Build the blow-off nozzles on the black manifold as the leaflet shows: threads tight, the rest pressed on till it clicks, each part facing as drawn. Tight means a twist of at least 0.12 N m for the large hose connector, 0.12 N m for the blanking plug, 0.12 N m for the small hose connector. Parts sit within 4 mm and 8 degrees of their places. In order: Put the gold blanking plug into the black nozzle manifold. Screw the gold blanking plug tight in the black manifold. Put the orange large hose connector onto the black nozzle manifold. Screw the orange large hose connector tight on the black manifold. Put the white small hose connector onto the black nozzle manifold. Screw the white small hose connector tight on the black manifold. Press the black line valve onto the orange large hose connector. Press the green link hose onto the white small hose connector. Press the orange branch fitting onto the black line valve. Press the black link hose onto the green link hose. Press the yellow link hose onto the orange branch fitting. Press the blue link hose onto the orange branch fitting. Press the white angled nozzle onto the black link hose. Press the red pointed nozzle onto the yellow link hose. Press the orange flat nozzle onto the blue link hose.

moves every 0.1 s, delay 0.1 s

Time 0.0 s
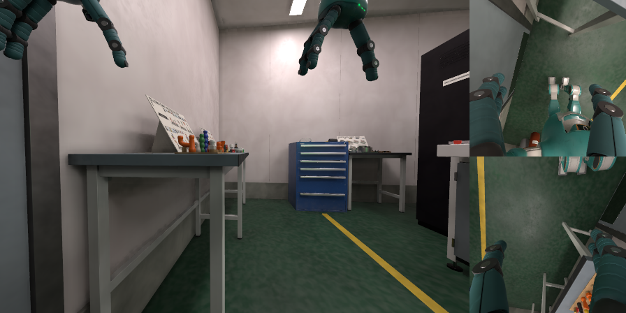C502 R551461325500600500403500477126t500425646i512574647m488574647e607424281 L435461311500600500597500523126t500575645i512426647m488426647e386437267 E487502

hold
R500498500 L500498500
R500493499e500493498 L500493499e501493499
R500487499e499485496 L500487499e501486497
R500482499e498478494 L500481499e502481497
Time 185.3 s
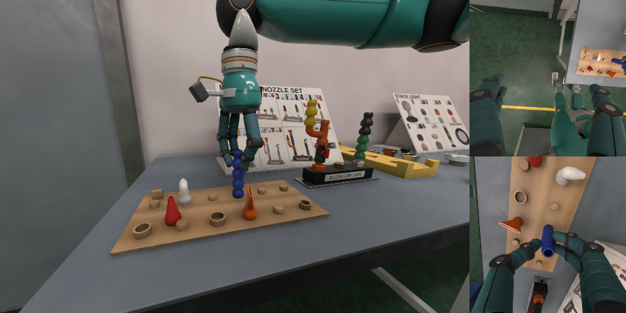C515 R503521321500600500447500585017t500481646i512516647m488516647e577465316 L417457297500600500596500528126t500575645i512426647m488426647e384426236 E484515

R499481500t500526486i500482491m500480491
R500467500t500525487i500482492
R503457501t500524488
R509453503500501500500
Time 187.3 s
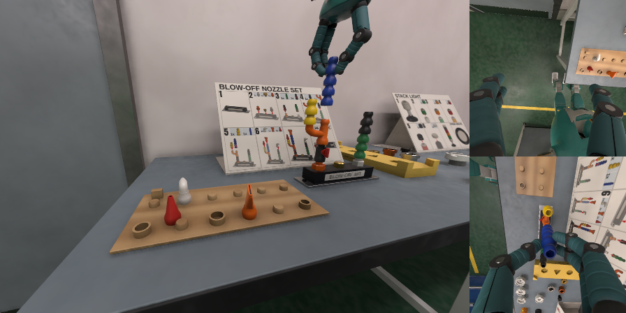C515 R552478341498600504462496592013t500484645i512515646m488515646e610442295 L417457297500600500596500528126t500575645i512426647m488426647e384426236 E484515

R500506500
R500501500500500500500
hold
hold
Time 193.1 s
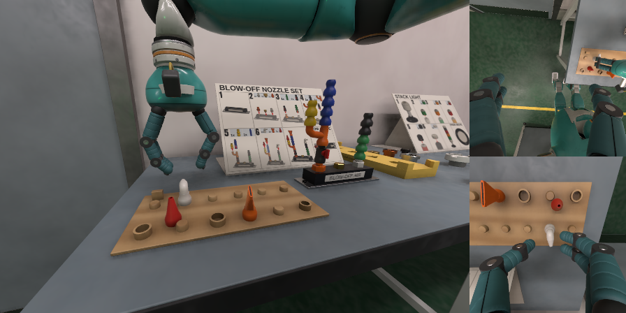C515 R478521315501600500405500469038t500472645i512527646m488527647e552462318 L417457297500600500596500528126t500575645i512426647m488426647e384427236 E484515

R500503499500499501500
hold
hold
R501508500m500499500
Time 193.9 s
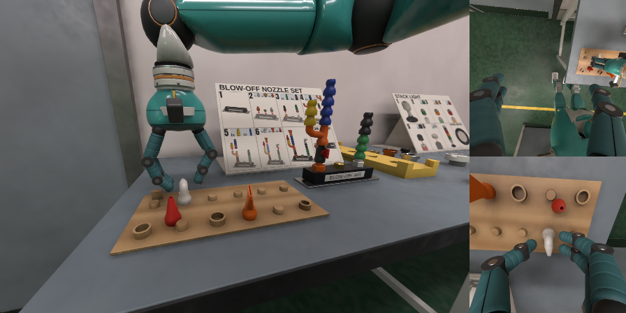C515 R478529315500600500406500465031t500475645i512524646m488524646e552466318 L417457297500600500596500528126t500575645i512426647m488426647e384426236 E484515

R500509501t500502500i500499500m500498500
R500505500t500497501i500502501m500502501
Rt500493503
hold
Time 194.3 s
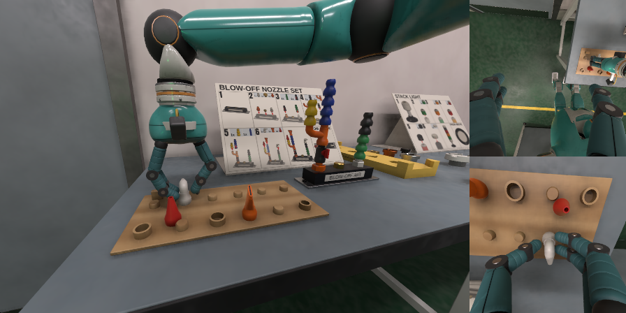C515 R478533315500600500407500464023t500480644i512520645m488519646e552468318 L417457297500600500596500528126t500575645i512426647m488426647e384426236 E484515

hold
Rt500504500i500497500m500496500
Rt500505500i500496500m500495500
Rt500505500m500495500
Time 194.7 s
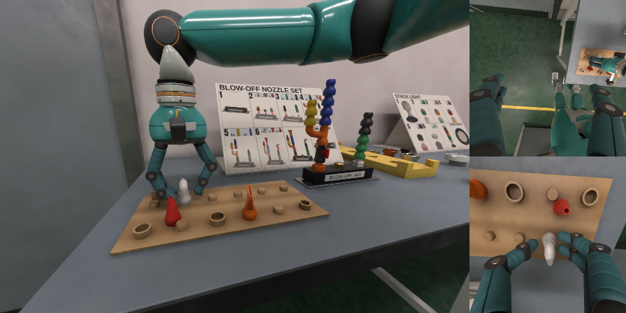C515 R478534315500600500407500464027t500478646i512522646m488521647e552469318 L417457297500600500596500528126t500575645i512426647m488426647e384426236 E484515

Rt500505500i500496500m500495500
Rt500505500i500496500m500495500
Rt500505500i500496500m500495500
Rt500505500i500496500m500495500
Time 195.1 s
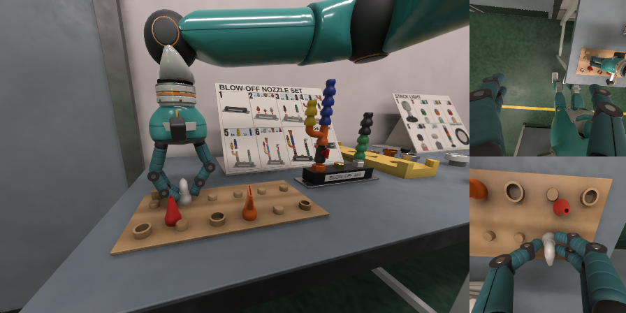C515 R478533315500600500407500464015t500484646i512517646m488515647e552468318 L417457297500600500596500528126t500575645i512426647m488426647e384426236 E484515

Rt500501500i500496501m500498500
Ri500496501m500500499
Ri500495500m500500499
R500499500t500507497i500497498m500494498
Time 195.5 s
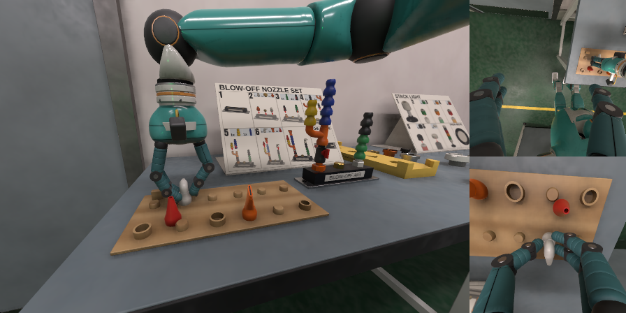C515 R478533315500600500407500464012t500484646i512514647m488514647e552468318 L417457297500600500596500528126t500575645i512426647m488426647e384427236 E484515

R500488500t500517493i500491495m500487496
R500475501t500518492i500491495
R501462501t500517492i500488495m500487495
R505453502500501500500t500517492i500487495m500485494
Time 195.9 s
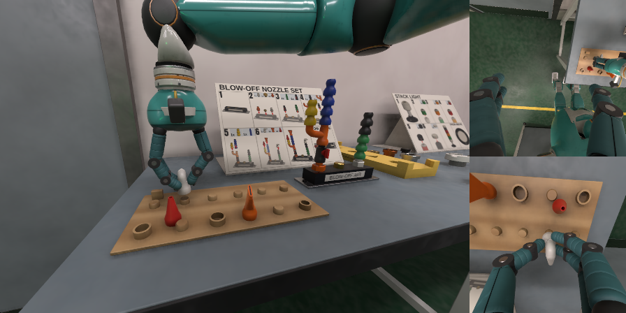C515 R478526315500600500407500464008t500488645i512513646m488513647e552466318 L417457297500600500596500528126t500575645i512426647m488426647e384426236 E484515

R514452504500508500500e513471498
R523456506501515500500
R534463509501518500500t500517492i500486494m500484493
R541470512501518500500t500518491i500485493m500483492
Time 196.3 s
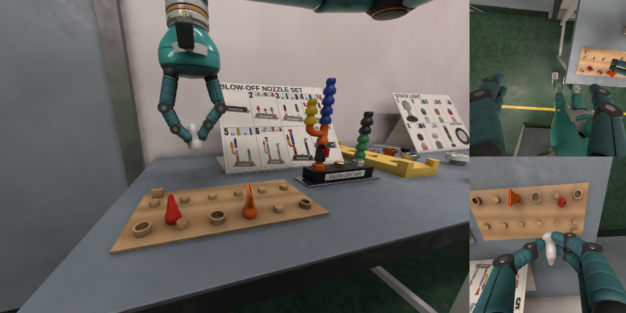C515 R485505317499600501402500479008t500488645i512513646m488513647e559454317 L417457297500600500596500528126t500575645i512426647m488426647e384426236 E484515

R544475513500518500500t500519491i500484493m500482492
R545476514501518500500t500520490i500483492m500481491
R545477515501518501500e541487487
R545477515501518501500e539487484
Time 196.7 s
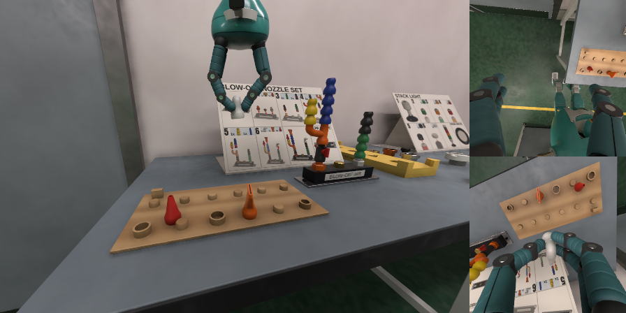C515 R505494324499600503400499507008t500488645i512513646m488513647e577448314 L417457297500600500596500528126t500575645i512426647m488426647e384426236 E484515

R545477514501518500500e536489483
R545477513500518500500e534491482
R546475513500518501500
R546475513501518501500
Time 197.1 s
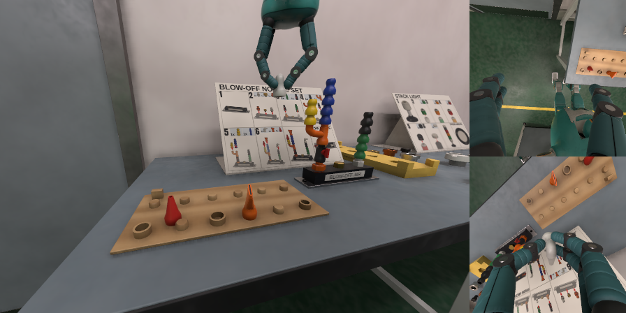C515 R525484330498600504406497534008t500488645i512513646m488513647e593444306 L417457297500600500596500528126t500575645i512426647m488426647e384427236 E484515

R546477513501518500500
R546477514501518501500
R546477514501518501500
R546477514501518501500
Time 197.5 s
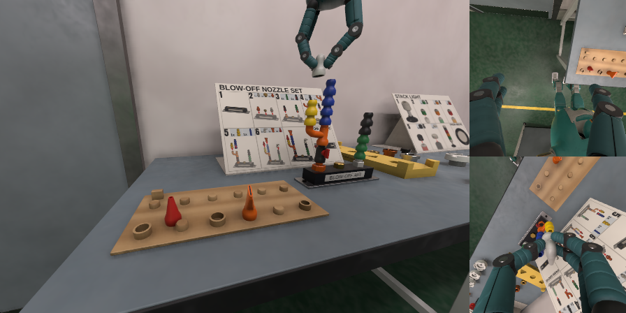C515 R546473336497600506419494558008t500488645i512513646m488513647e606442298 L417457297500600500596500528126t500575645i512426647m488426647e384427236 E484515

R546477514501518501500
R546477515500518501500
R546479515500518501500t500521490i500482492m500479490
R545485515501518501500t500522488i500481491m500478489
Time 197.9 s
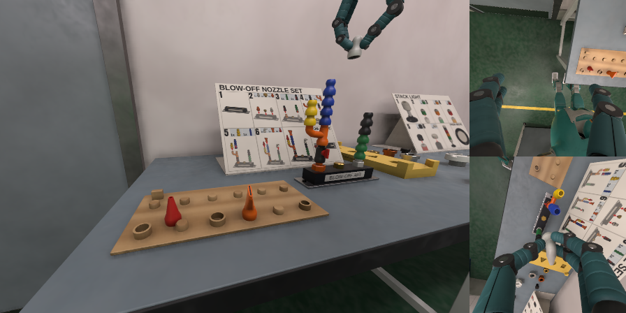C515 R566463343497600507438493578008t500488645i512513646m488513647e613441291 L417457297500600500596500528126t500575645i512426647m488426647e384427236 E484515

R540504513501518501500t500522489
R532525511501518501500
R518541507501516501500
R505547502501513501500
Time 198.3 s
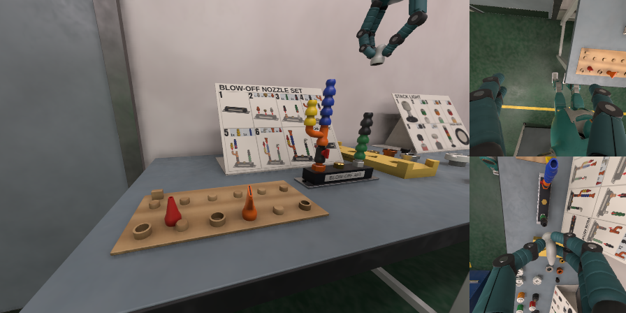C515 R582468348497600509462490592007t500488645i512513646m488513647e618442286 L417457297500600500596500528126t500575645i512426647m488426647e384427236 E484515

R499543500501508501500
R499535500
R500527500
R500520499
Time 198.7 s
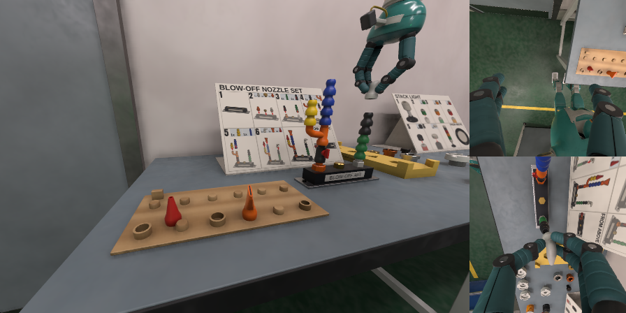C515 R582486348497599510472489595007t500489645i512513646m488513647e623446282 L417457297500600500596500528126t500575645i512426647m488426647e384427236 E484515

R499510499
R500503500
R500500500
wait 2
R500501500500501499500
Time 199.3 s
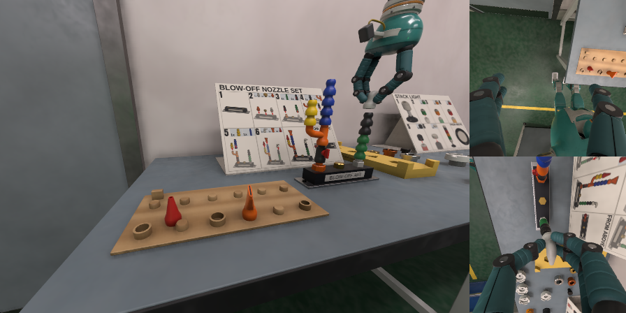C515 R582490348497599510471489595007t500489645i512513646m488513647e624447281 L417457297500600500596500528126t500575645i512426647m488426647e384427236 E484515

R499503499501501498500
R499504499502500498500
R500504499502500498500t500521489m500477488
R500505499
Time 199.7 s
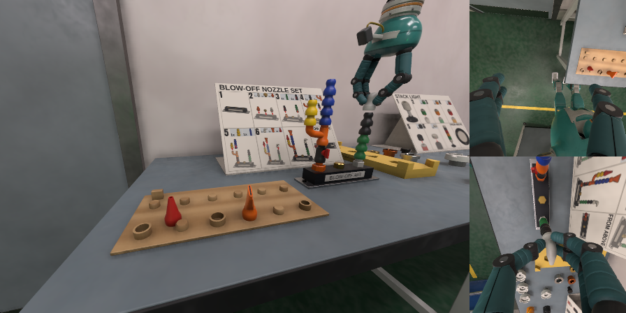C515 R582491348499599512472488595007t500489645i512513646m488513647e624447280 L417457297500600500596500528126t500575645i512426647m488426647e384427236 E484515

R500506500
R500506500
R500505500
R500505500
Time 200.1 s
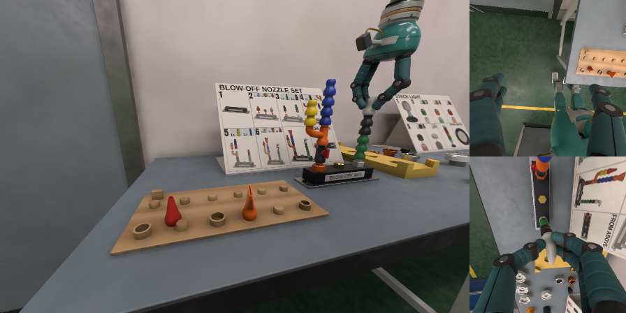C515 R582494348500599513472488595007t500488645i512513646m488513647e624447280 L417457297500600500596500528126t500575645i512426647m488426647e384426236 E484515

R500506499
R500506500
R500507500
R500508500t500520490
